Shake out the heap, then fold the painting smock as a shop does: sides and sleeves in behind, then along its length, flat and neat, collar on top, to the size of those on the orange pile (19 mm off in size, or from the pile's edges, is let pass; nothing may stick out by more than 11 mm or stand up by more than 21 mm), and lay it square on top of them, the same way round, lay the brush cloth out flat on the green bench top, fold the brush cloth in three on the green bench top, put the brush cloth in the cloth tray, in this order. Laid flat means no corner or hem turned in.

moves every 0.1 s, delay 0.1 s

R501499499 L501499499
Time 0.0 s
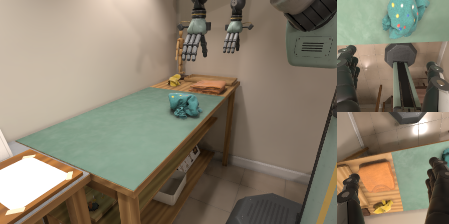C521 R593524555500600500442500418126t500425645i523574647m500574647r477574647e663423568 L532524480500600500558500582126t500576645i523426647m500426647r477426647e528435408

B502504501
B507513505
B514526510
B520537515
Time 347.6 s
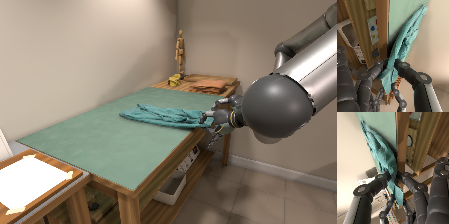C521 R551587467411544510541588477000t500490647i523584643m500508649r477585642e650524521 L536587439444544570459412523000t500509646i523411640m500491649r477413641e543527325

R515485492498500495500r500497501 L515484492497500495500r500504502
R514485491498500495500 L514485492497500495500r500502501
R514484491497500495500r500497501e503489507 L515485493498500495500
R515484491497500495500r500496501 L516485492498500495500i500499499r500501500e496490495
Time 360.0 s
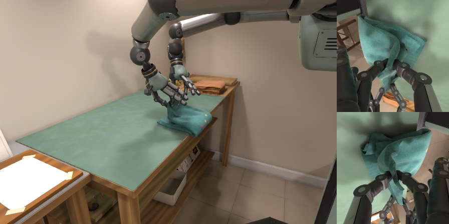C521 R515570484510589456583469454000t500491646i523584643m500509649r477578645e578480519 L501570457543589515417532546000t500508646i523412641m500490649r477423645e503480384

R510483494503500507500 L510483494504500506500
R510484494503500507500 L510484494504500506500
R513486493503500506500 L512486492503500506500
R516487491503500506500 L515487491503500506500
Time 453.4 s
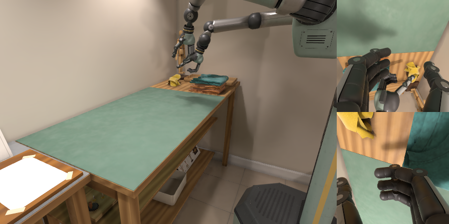C521 R537567604464593510589537474060t500406634i523483620m500483620r477483619e636485596 L523536560488597522415479548065t500570645i523487646m500487647r477487646e543454472

hold
B502500500
hold
B502500501
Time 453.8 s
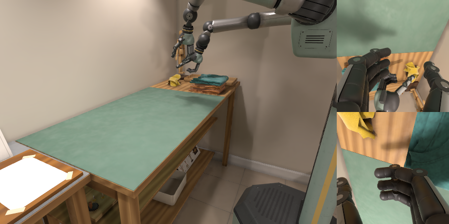C521 R536566604464593510589537475060t500406634i523483620m500483620r477483619e635485597 L522536561488597522415479548065t500570645i523487646m500487647r477487646e542454473

hold
hold
hold
B504499501
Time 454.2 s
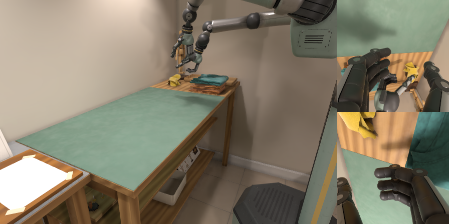C521 R535567604464593510589537475060t500406634i523483620m500483620r477483619e634485597 L522536561488597522415479548065t500570645i523487646m500487647r477487646e542454473

B514499505
B525500509
B533500511
B536499512
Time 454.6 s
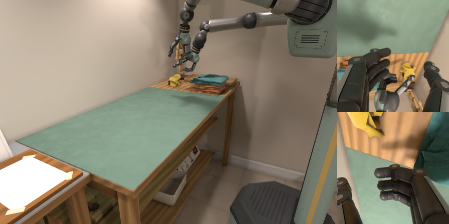C521 R528566606463593509589538476060t500406634i523483620m500483620r477483619e628485600 L515535563487597522414478546065t500570645i523487646m500487647r477487646e538454475

B534499511
B528500509
B518500506
hold
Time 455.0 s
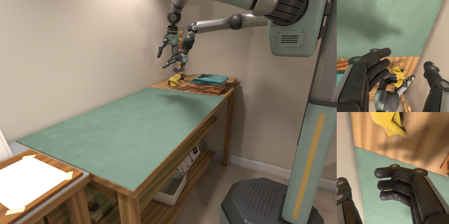C521 R512567611464593508590537479060t500406634i523483620m500483620r477483619e612485608 L500537567487597521412479543065t500570645i523487646m500487647r477487646e526454479

hold
hold
hold
hold
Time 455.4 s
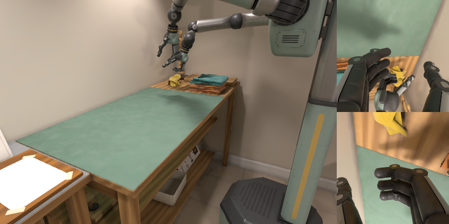C521 R513566610463593508590538479060t500406634i523483620m500483620r477483619e611485609 L501535566486597521412478543065t500570645i523487646m500487647r477487646e525454479

hold
hold
hold
hold
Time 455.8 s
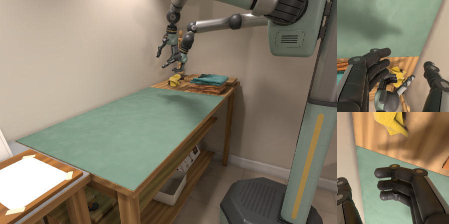C521 R512567611464593508590537479060t500406634i523483620m500483620r477483619e611485609 L500536567487597521412479543065t500570645i523487646m500487647r477487646e525454480

R502499499t500501501i500507508m500505506r500506508
Rt500506504i500534526m500526523r500530526
Rt500512508i500578529m500560531r500584528
Rt500515509i500599510m500574522r500607505
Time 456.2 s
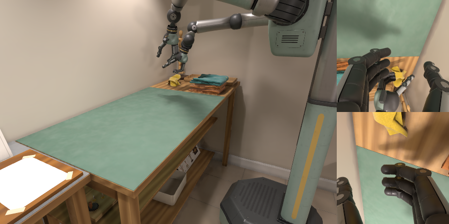C521 R512567611463593508590537479070t500408636i523499637m500496634r477498637e611485609 L500536567487597521412479543065t500570645i523487646m500487647r477487646e525454480

Rt500513507i500589485m500568505r500582491
Rr500542484
Ri500522486r500514491 L501499499
Rt500502501i500509493m500507498r500512491
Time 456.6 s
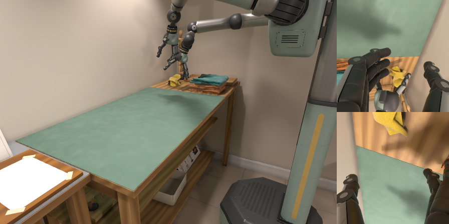C521 R512567611463593508590537479126t500422644i523597634m500570648r477592638e611485609 L500536567487597521412479543065t500570645i523487646m500487647r477487646e525454480

Rt500502500m500501499
R502494502500498500500t500505501m500496500r500507494
R503487506500495500500t500508500m500492500
R505483508500494500500t500510500m500490500
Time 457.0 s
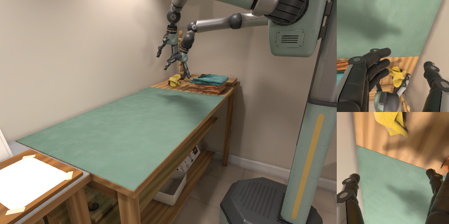C521 R512565612463593507591537481126t500427645i523602629m500570647r477602630e611485609 L500536567487597521412479543065t500570645i523487646m500487647r477487646e525454480

R506483508500493500500t500511500m500490500
R506483508500493500500t500509500m500489500
R506483508501493500500t500508500m500489500
R507488508503492498500t500506500m500489500
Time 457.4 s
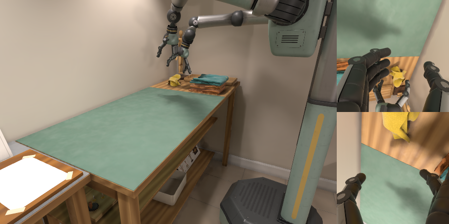C521 R514558616463593504592537491101t500438645i523602630m500557647r477600631e614481612 L500536567487597521412479543065t500570645i523487646m500487647r477487646e525454480

R508495509507490496500t500506500m500489500
R507499509510489495500t500507500m500489500
R508500510510489494500t500508500m500489500
R508500510510489493500t500509500m500489500
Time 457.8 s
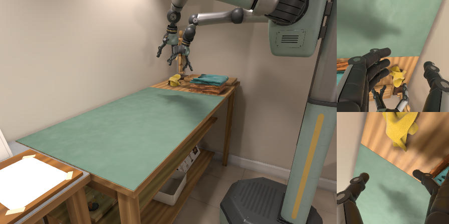C521 R517556620468594509594532510082t500445646i523602630m500544647r477600631e613477611 L500536567487597521412479543065t500570645i523487646m500487647r477487646e525454480

R507499510510489494500t500509500m500495500
R508499509510489494500t500509500m500495500
R508500509511489494500t500509500m500496500
R507500509511489494500t500509499
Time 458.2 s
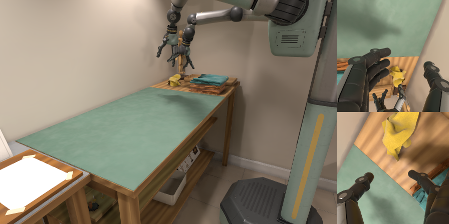C521 R520556625474595517594521527066t500453646i523602630m500537647r477600631e611474609 L500536567487597521412479543065t500570645i523487646m500487647r477487646e525454480

R508500509510489494500t500508499
R508500509510489494500t500503499m500492498r500502498
R508500509510489494500m500499500
R508505510507488496500t500502500
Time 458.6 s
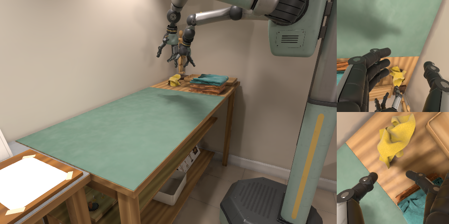C521 R522557629479594528589507546053t500462645i523602630m500533647r477600631e609471607 L500536567487597521412479543065t500570645i523487646m500487647r477487646e525454480

R509512511504485499500t500504500m500497500
R510516511502484501500t500511498i500497502m500485496r500500499
R509516511501484502500t500501500i500500499m500501500r500503497
R508516511501484502500t500502501i500502498m500504501
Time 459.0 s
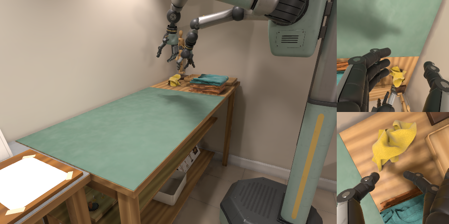C521 R526562635474592529575500566039t500467644i523600632m500524645r477598633e614472612 L500536567487597521412479543065t500570645i523487646m500487647r477487646e525454480

R508516511501483501500t500498501i500502498m500510502r500504496
R506510507501488501500
R503503503t500499500i500503497r500504496
Ri500503498r500504496
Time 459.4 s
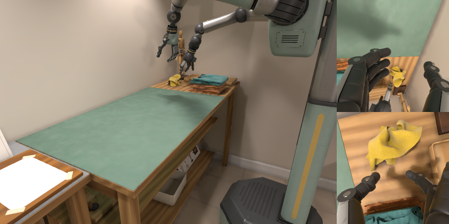C521 R528568639467591525560500580049t500466645i523598634m500532647r477597634e621474617 L500536567487597521412479543065t500570645i523487646m500487647r477487646e525454480

Ri500503498
Ri500504496
Ri500503497
R498501499500499500500t500502500m500497500r500505495
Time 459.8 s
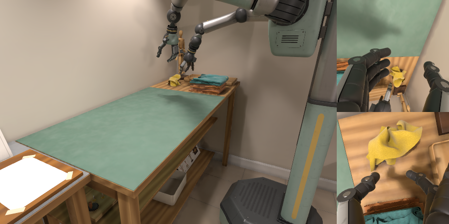C521 R528568639467591525560500580050t500466645i523599632m500533647r477597634e622475617 L500536567487597521412479543065t500570645i523487646m500487647r477487646e525454480

R490505499501498502500t500505500m500495500
R482508499502496503500m500495500
R478509498503495504500t500505500m500495500
R479508498503496504500t500505500m500495500
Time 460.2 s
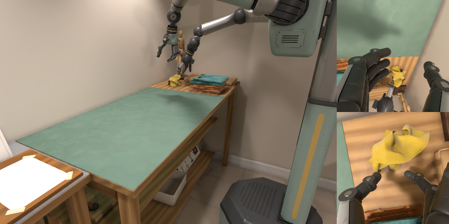C521 R522571639463590525556500583042t500469645i523599632m500529647r477598633e619477616 L500536567487597521412479543065t500570645i523487646m500487647r477487646e525454480

R480508498503496504500t500501500m500498500
R483508500502496504500t500508498i500502498m500488497r500503497
R490509500t500502500i500503497m500498500r500505496
R496508501501499501500t500505499m500494498
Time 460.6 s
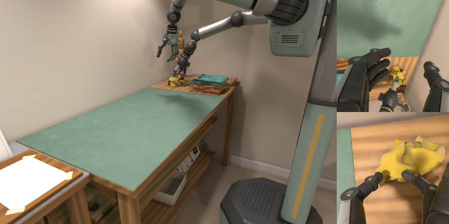C521 R514575639458587525552500586030t500474644i523599633m500521646r477597634e614482612 L500536567487597521412479543065t500570645i523487646m500487647r477487646e525454480

R498509500t500500501i500503498m500504501
R498509500
R498508500i500504496r500502498
R498508501
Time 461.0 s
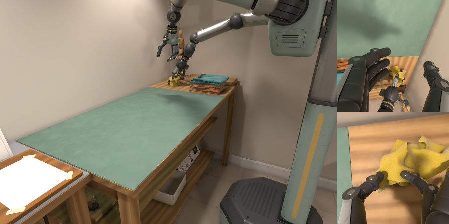C521 R512580640457587526551500586031t500475645i523600631m500523646r477601630e611485609 L500536567487597521412479543065t500570645i523487646m500487647r477487646e525454480

R498509501i500502498
R498507501r500502498
hold
R502500499
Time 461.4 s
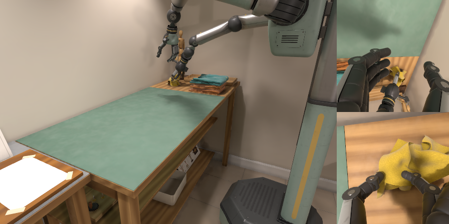C521 R510583641457587525551500586032t500475645i523603629m500524646r477601631e609488607 L500536567487597521412479543065t500570645i523487646m500487647r477487646e525454480

hold
hold
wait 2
R501502499
R501506500
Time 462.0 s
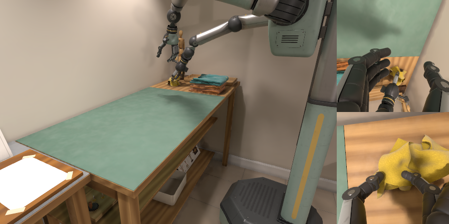C521 R511583641457587526551500586032t500475645i523603629m500524646r477601631e609489607 L500536567487597521412479543065t500570645i523487646m500487647r477487646e525454480

R501507500
R501506499
hold
hold
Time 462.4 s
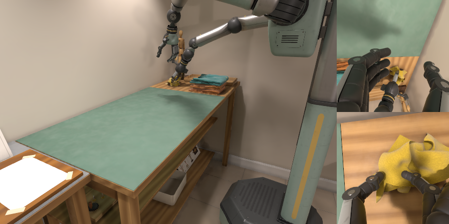C521 R510587641457587526551500586032t500475645i523603629m500524646r477601631e608491606 L500536567487597521412479543065t500570645i523487646m500487647r477487646e525454480

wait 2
Rt500502500m500499500r500502498
Rt500505500m500496500
Rt500505500
Rt500505500m500496500
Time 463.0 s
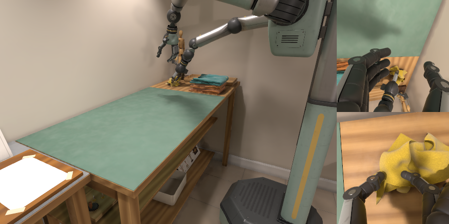C521 R510587641457587526551500586028t500477645i523603629m500522646r477600631e608491606 L500536567487597521412479543065t500570645i523487646m500487647r477487646e525454480

Rt500505500m500496500
Rt500505500m500496500
Rt500505500m500496500
Rt500505500m500496500
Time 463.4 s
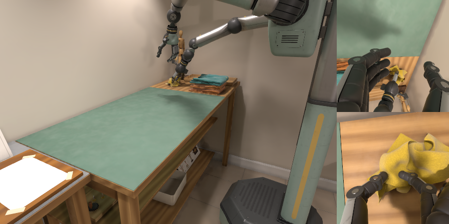C521 R510587641457587526551500586018t500482645i523603629m500518646r477600632e608491606 L500536567487597521412479543065t500570645i523487646m500487647r477487646e525454480

Rt500505500m500496500
Rt500505500m500496500
Rt500505500m500495500
Rt500505500m500495500
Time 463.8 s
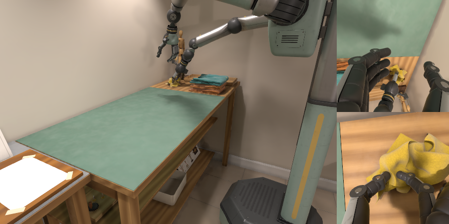C521 R510587641457587526551500586009t500487645i523603629m500513646r477600632e608491606 L500536567487597521412479543065t500570645i523487646m500487647r477487646e525454480

Rt500506500m500495500
Rt500506500m500495500
Rt500506500m500495500
Rt500506499m500494499
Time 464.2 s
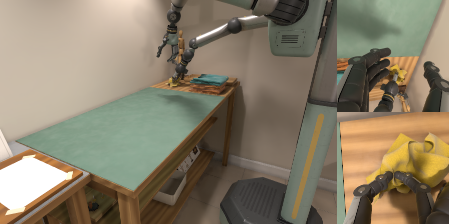C521 R510587641457587526551500586000t500492646i523603629m500510647r477600632e608491606 L500536567487597521412479543065t500570645i523487646m500487647r477487646e525454480

Rt500506499m500493499
Rt500509496i500499501m500487495r500502498
Rt500520489i500495504m500471484r500499500
Rt500530481i500494505m500458470r500497503
Rt500533478i500494505m500455466r500495504
Ri500494505r500495504
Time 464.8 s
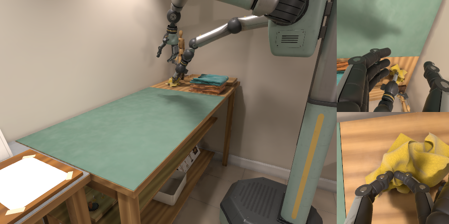C521 R510587641457587526551500586000t500493647i523600631m500509648r477598633e608491606 L500536567487597521412479543065t500570645i523487646m500487647r477487646e525454480

Ri500494505r500494504
Ri500493505
Ri500493504r500496502
Ri500493504r500495503
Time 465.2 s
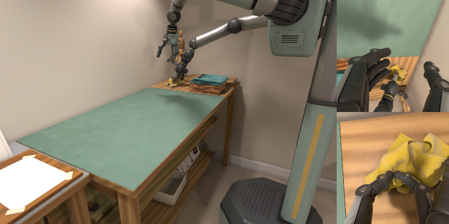C521 R510587641457587526551500586000t500493646i523592637m500509648r477590639e608491606 L500536567487597521412479543065t500570645i523487646m500487647r477487646e525454480

Ri500493504r500494504
Ri500493504r500493504
Ri500493504r500496502
hold
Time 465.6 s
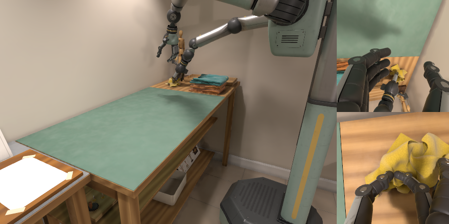C521 R510587641457587526551500586000t500493646i523584642m500509648r477585642e608491606 L500536567487597521412479543065t500570645i523487646m500487647r477487646e525454480

Rr500498501
Rr500497501
Ri500499500
hold
Ri500499500r500498501
Ri500499500
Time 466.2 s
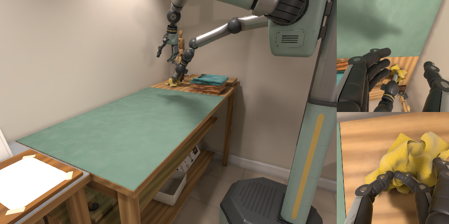C521 R510587641457587526551500586000t500493646i523578645m500509648r477579645e608491606 L500536567487597521412479543065t500570645i523487646m500487647r477487646e525454480

hold
R501493497
R501484496
R501479495
R501478494
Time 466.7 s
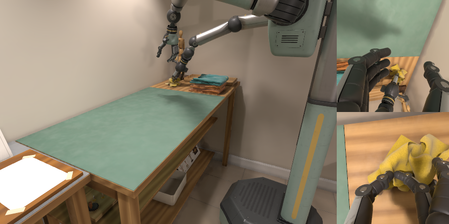C521 R510583640457586526551500586000t500493646i523578645m500509648r477578645e609489607 L500536567487597521412479543065t500570645i523487646m500487647r477487646e525454480

R501479494
R500479494
R500480495
R500479497
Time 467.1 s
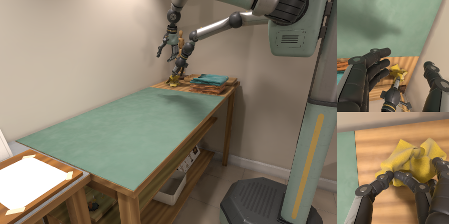C521 R510574638457586526551500586000t500493646i523578645m500509648r477578645e611483609 L500536567487597521412479543065t500570645i523487646m500487647r477487646e525454480

R501486497
R501494498
hold
hold
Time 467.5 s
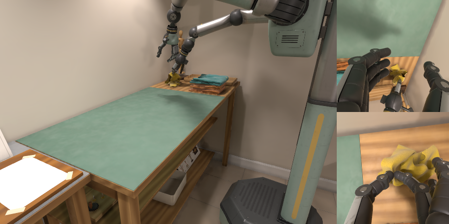C521 R510569637457587526551500586000t500493646i523578645m500509648r477578645e611479609 L500536567487597521412479543065t500570645i523487646m500487647r477487646e525454480

hold
hold
hold
hold
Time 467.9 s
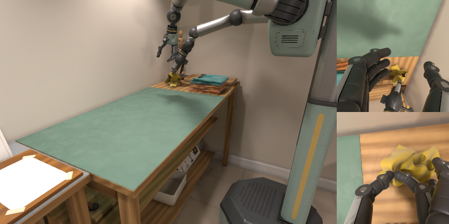C521 R510570637457587526551500586000t500493646i523578645m500509648r477578645e611479609 L500536567487597521412479543065t500570645i523487646m500487647r477487646e525454480

hold
hold
hold
hold
hold
